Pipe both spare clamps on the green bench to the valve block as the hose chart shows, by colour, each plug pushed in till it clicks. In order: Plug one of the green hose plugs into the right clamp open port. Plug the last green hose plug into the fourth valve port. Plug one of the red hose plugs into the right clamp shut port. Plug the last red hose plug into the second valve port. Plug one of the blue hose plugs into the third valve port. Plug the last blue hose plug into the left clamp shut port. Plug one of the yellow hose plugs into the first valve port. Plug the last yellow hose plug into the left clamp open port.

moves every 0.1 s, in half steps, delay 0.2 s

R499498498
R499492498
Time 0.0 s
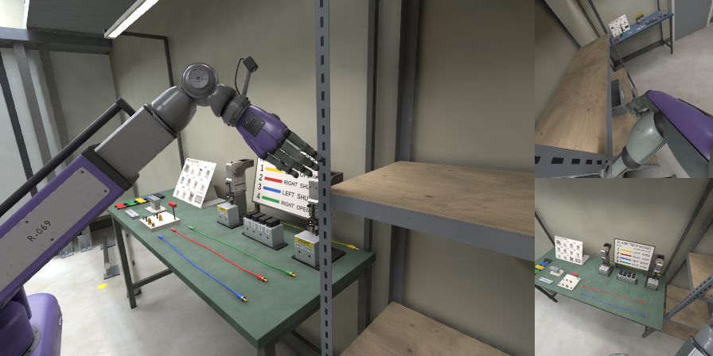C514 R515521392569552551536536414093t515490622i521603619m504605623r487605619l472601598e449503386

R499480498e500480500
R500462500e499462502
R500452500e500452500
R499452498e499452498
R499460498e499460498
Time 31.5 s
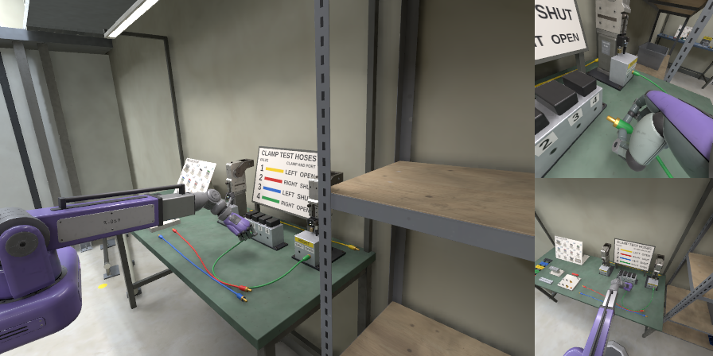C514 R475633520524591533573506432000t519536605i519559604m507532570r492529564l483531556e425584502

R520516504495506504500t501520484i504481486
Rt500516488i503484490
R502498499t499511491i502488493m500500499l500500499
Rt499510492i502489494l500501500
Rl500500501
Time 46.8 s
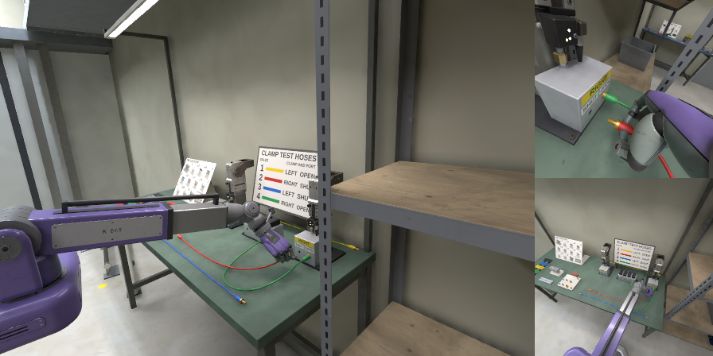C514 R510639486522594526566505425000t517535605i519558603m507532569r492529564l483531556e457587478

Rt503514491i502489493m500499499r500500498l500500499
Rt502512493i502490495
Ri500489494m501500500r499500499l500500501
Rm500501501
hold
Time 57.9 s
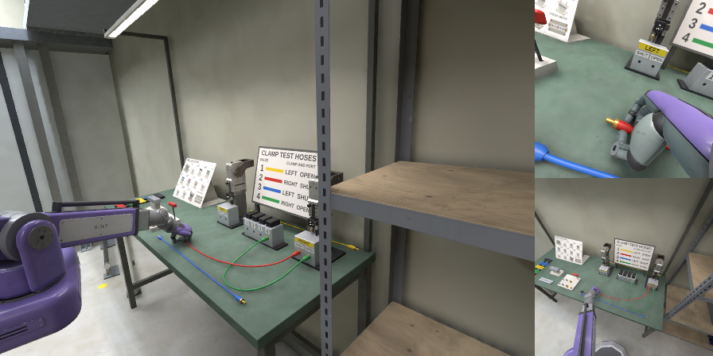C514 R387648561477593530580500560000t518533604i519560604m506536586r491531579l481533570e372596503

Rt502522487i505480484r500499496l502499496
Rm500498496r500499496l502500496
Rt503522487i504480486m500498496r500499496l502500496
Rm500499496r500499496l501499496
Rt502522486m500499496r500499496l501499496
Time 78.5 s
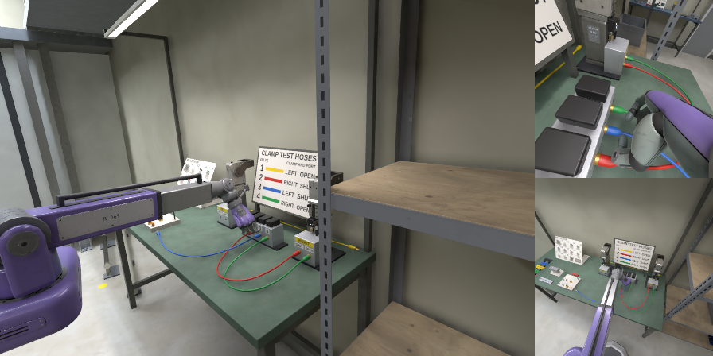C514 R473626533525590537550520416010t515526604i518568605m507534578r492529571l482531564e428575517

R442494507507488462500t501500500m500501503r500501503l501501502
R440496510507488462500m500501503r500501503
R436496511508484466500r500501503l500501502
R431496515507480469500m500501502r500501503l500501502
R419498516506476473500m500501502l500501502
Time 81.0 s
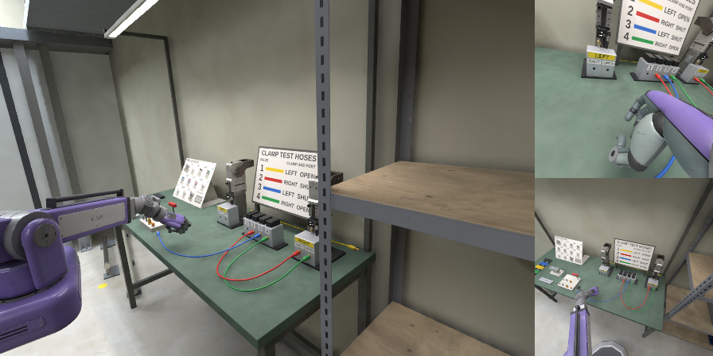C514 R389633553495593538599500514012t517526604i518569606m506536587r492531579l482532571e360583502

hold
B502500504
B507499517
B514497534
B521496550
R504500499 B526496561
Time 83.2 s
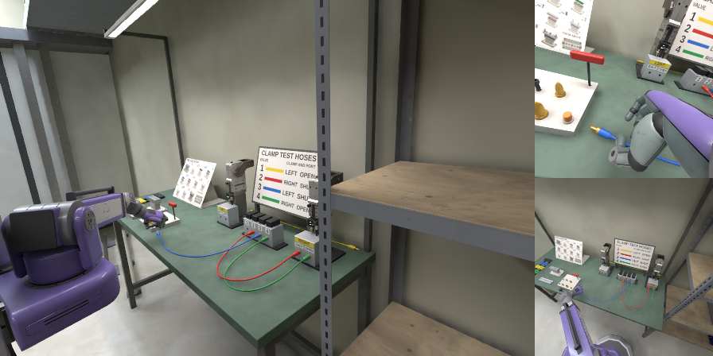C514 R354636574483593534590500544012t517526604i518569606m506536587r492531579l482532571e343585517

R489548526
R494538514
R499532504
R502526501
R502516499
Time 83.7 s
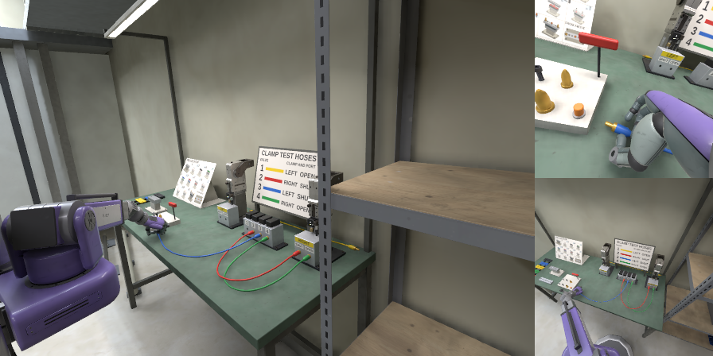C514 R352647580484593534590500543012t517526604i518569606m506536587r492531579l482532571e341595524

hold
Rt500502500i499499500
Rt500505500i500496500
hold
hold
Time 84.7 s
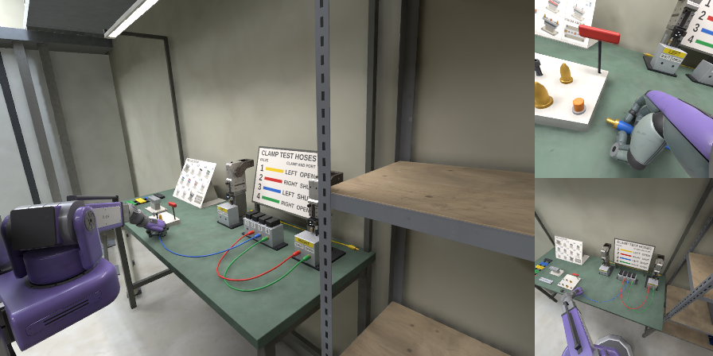C514 R352648580484593534590500543003t518532603i518562604m506536587r492531579l482532571e341596524

Rt500502499i501497498r500500499
Rt501511494i503489493m500498496r500499496l501500497
Rt502519489i504482487l502499496
Rt502521488i504480485m500498496r500499496
Rt502522487i502479484m500498496r500499496l502499496
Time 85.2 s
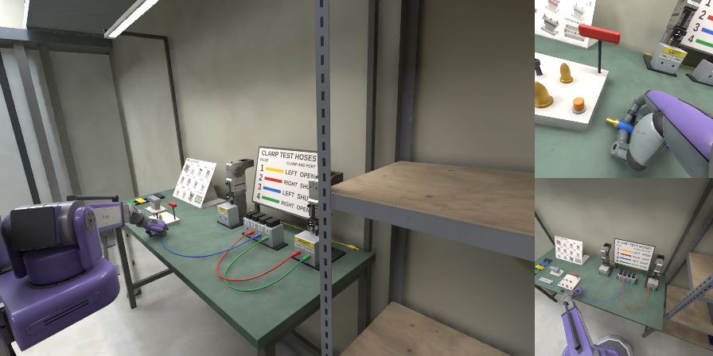C514 R352649580484593534590500543000t519534603i521559603m506535584r492531576l482532568e341596524

Ri504480485m500498496r500499496l501499496
Rm500499496r500499496
Rt502522486m500499496r500499496l501499496
Rm500499496r500499496l501500496
R503492497i505479484m500499496r500499496
R505476496m500499496r500499496l500500498
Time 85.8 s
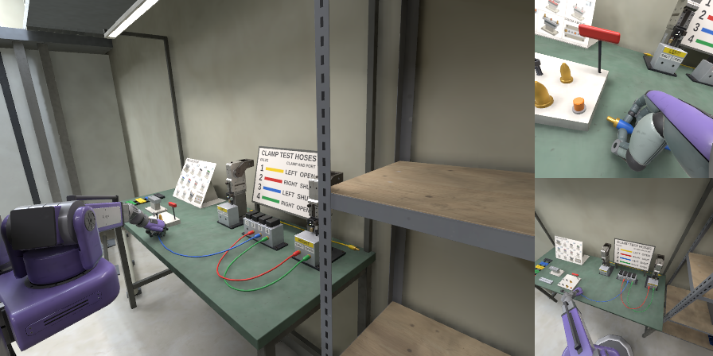C514 R352649580484593534590500543000t519535603i519559603m506533579r492529571l483530563e341596524

R509456495502502499500t501520487i504480486m501499496r500499496l500500498
R517440493504508501500t501516490i504484489m501499496r500500496l500500498
R530442495507516502500t500511493i502488492m500500496r500500496l500500498
R545456503509524501500i503488492l500501498
R555470508513530502500t500510494i501488493r499500497
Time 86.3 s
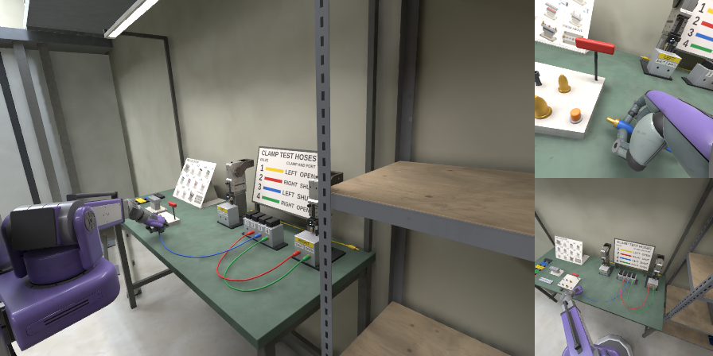C514 R354640579485592536592500540000t518535604i519559604m507531572r492528566l483530557e342588522

R560480511515534502500t502511493i498488492m500501499r499501498l501501500
R562484512515536502500t502513492i503485491
R562486512515538502500t503515490i504483488
R562486512513538502500i504484489
R562486512509538501500t502515490i503483488
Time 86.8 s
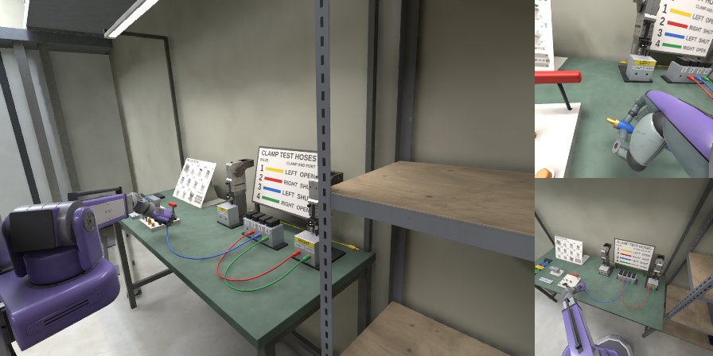C514 R369633582494587549599499514000t518535604i519560604m507532569r492529564l483531556e348587527

R563486514507538502500t502517489i504482487
R565488514505538503500t502515491i504484489l500500501
R565488514501538504500t502517489i504482487
R565488514497540505500t501515490i503484489
R563488514495538506500t501513492i503486491
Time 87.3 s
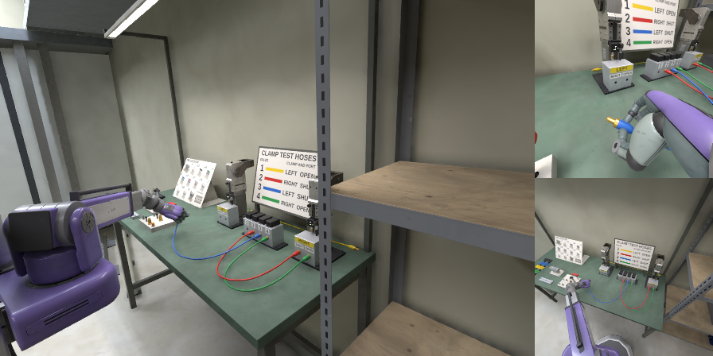C514 R385630586509583554598502481000t518535604i519560604m507532569r492529564l483531556e354585538

R560490513493538504500t501515491i503484489
R560490513491538505500t501511493i502487492l501500500
R563490514492538507500
R560500513492536509500t501509494i502489493l501500501
R557514508490532509500
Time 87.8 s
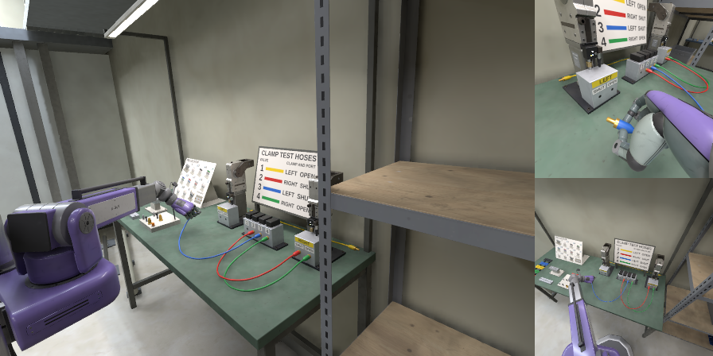C514 R400628589521586546588504452000t518535604i519560604m507532569r492529564l483531556e362582552

R549530502488526510500
R547546498487524512500i500488493
R539548498488518510500
R533536505492512507500
R521516506495506504500t502512493i501486491
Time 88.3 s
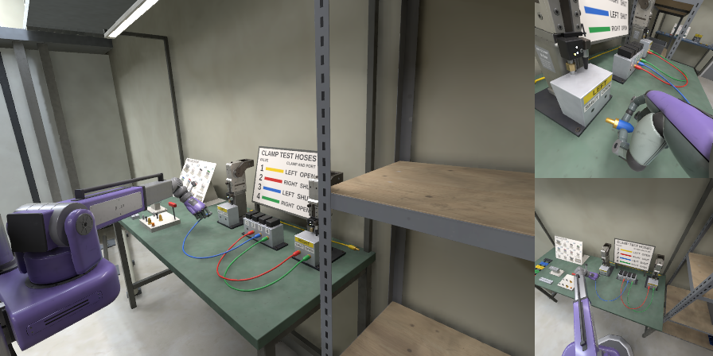C514 R414635591523592530570506429000t518535604i521560605m507532569r492529564l483531556e379586569

R511504503499502502500t501509495i500488493
hold
hold
hold
hold
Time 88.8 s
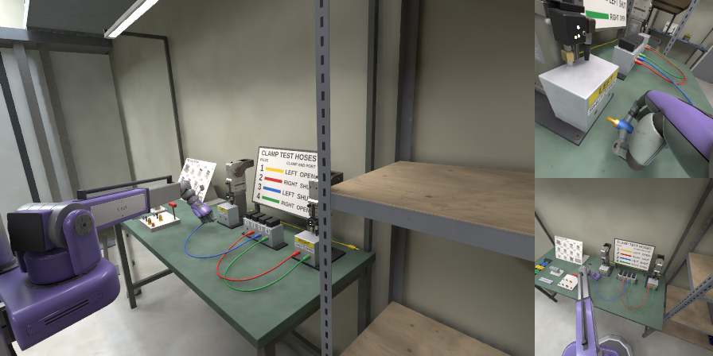C514 R418639592522594526567505426000t518535604i519560604m507532569r492529564l483531556e382588572

hold
R499498496
hold
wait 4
R510496505
R519496513
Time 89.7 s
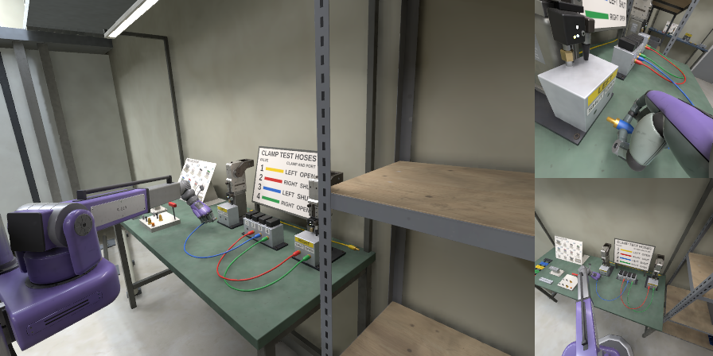C514 R418639592522594527567505426000t518535604i519560604m507532569r492529564l483531556e382588572

R522498516
R517498514
R513498509
R511496507
R508496506500502500500
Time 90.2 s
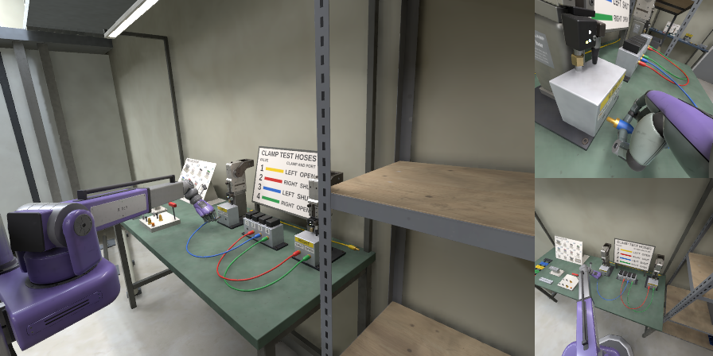C514 R422639595522594526567505426000t518535604i519560605m507532569r492529564l483531556e386588575

R506496505500506500500
hold
Rt502511493i503487492
Rt502513492i503485490
Rt502515491i504483489
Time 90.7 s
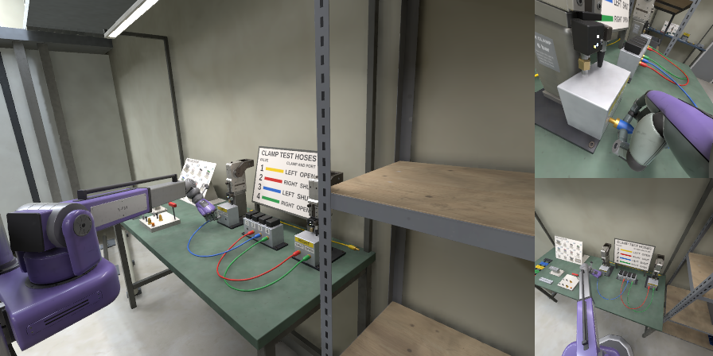C514 R423639596523594526565505424000t518535604i519560605m507532569r492529564l483531556e387588577

Rt502517489i504481487
R504498499500504500500t503521486i505479484
R507498502502508499500i505479483
R511498507501512498500t503522485
R513498509501514498500i505479483
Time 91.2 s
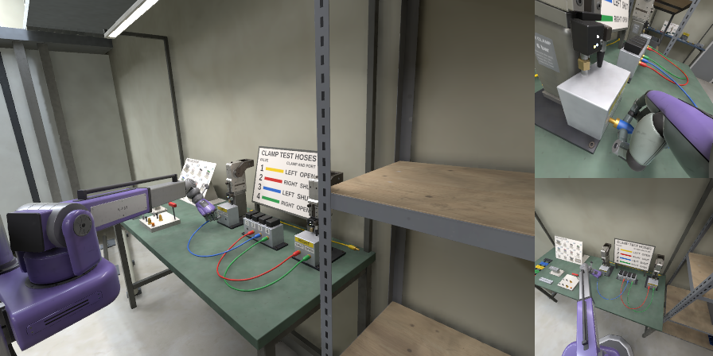C514 R423639596523594526564505423000t518535604i519559604m507532569r492529564l483531556e387588578

R513500509501516498500
R512500507503516497500
R515500508503516497500
R516500510501514498500
R517500509502512499500
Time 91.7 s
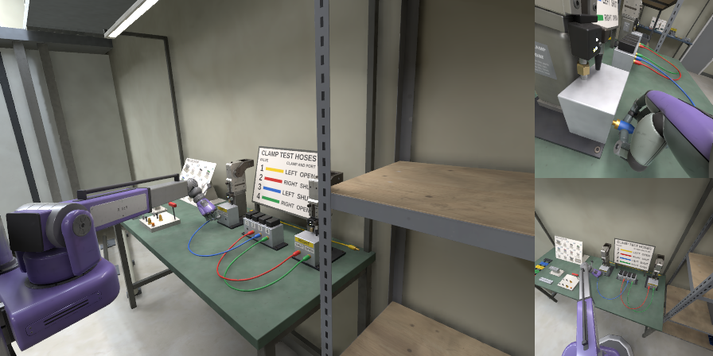C514 R425639598529593524554505416000t515536604i519559604m507532569r492529564l483531556e388589583

R517500509
R515500508
hold
hold
R505500503498500501500t504511494i503488493
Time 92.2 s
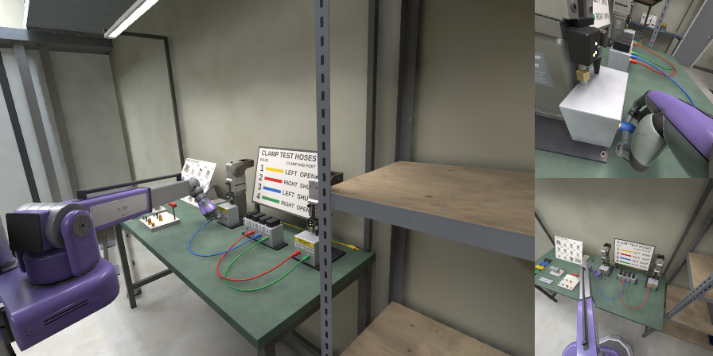C514 R426639599531592523549506413000t513536604i519559604m507532569r492529564l483531556e390589585

R502500499t501500500i501500500r500500499l500500499
R499500498t500499500i500501500r500500501l501500500
R499498498r499500500l500500501
Rt500499500i500500499r499500500l500500501
R499496498t500498500i500501500r500500499
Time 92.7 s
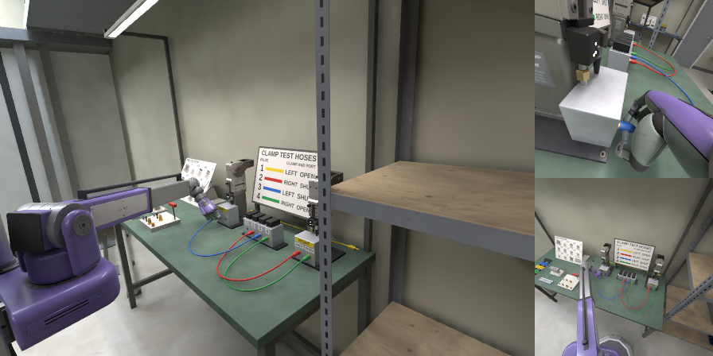C514 R426639599531592523549505413000t513535604i519562604m507532569r492529564l483531556e389589585

R499488496t500495499i499504500m500500501r501500500
R496476495t502496500i500502501m500500505r500500503l501500504
R490462488t502495500i499504501m500501508r500500505l501500505
R485454484500498500500t503498500i500502500m500502509r499501509l500500509
R474442477500492500500t502498500i499502500m499503509l500501509
R466434473501486498500t502499500m500501504r500502506l500501506
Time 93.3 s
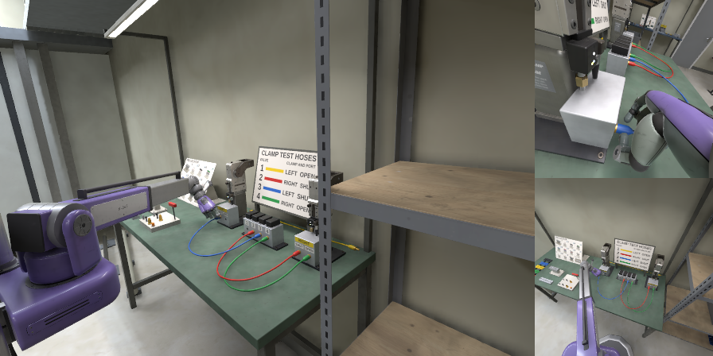C514 R424634598531592523549505413005t515529604i518566605m507533575r492529568l483531560e388583583

R466444477501476498500m500501503r500501503l500502504
R470460484501468496500t501500500m500501503r500501503l500501502
R478474490499466496500t501500500l500501502
R481478491499464496500m500501503l500500502
R481480491501464498500m500501503l500500503
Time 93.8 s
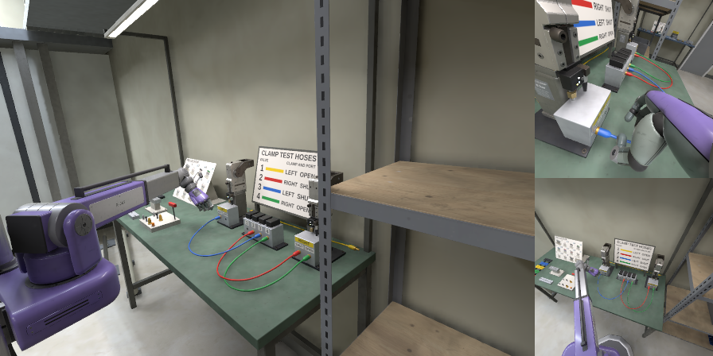C514 R417621593528592528565504424008t517528604i518567605m507535583r491531577l482532567e378574572

R481480491501464498500
R481480491501464496500m499501502
R481480491501464496500
R481480491501464496500m500500501
R483482493501468498500
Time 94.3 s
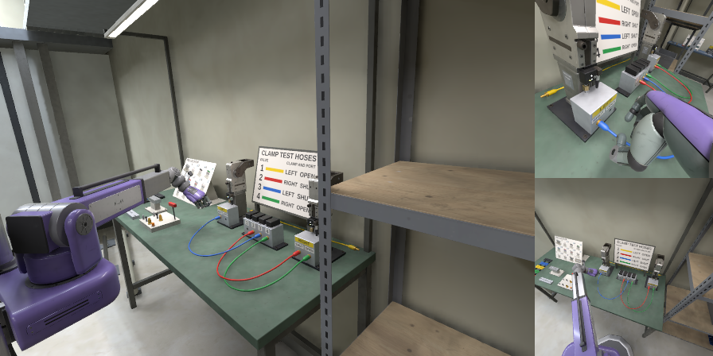C514 R412617592521591535583502445009t517528604i518567605m507536586r491531578l482532570e374571562

R486486494501476498500
R490490495502484499500
hold
hold
R501498498500500500500
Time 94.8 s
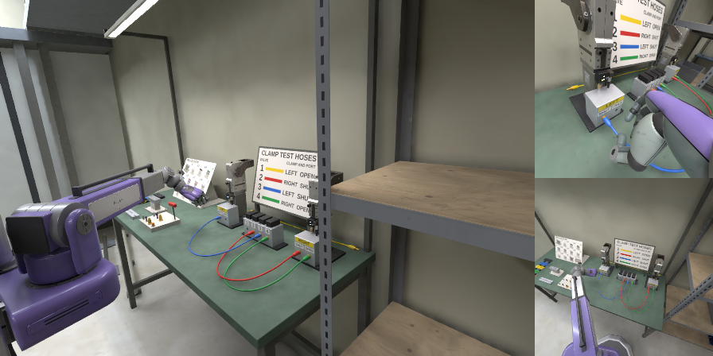C514 R408614591514591540594500467009t517528604i518567605m507536587r491531578l482532570e371569552

hold
hold
B500502499
B500507496
B500516492
B501525487
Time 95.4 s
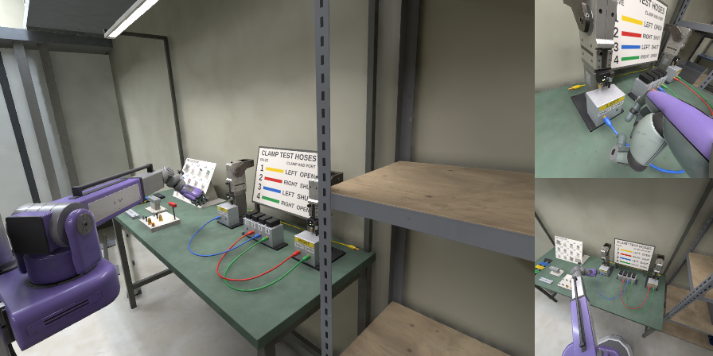C514 R408614591514591540594500467009t517528604i518567605m507536587r491531578l482532570e371569552

B501533482
B501541478
B501547474
B502554470
B502559468
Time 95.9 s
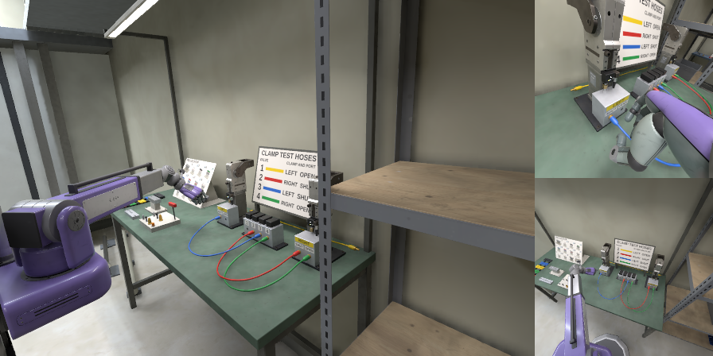C514 R406614599516591539592500461009t517528604i518567605m507536587r491531578l482532570e367569562

B502565465
B502568463
B503571461
B503572461
B503573461
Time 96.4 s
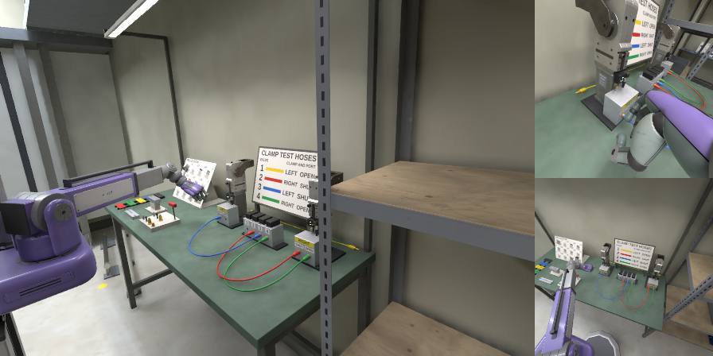C514 R405614613521591537586500449009t517528604i518567605m507536587r491531578l482532570e361569582

R501498498 B503573460
B503571461
B502568463
B502565465
B502561467
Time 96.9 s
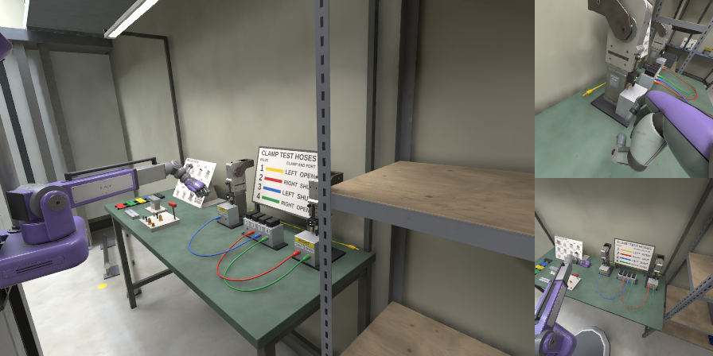C514 R406614627526591533579500439009t517528604i518567605m507536587r491531578l482532570e359569599

B502555470
B502548473
B501541477
B501534482
B500526486
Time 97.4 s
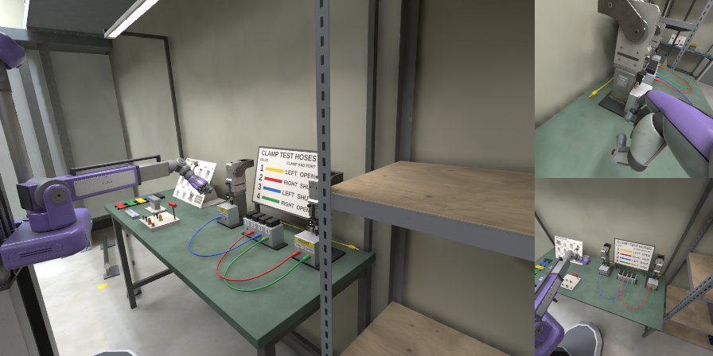C514 R409614639530591530571500430009t517528604i518567605m507536587r491531578l482532570e358569620

B500517490
B500508495
hold
hold
hold
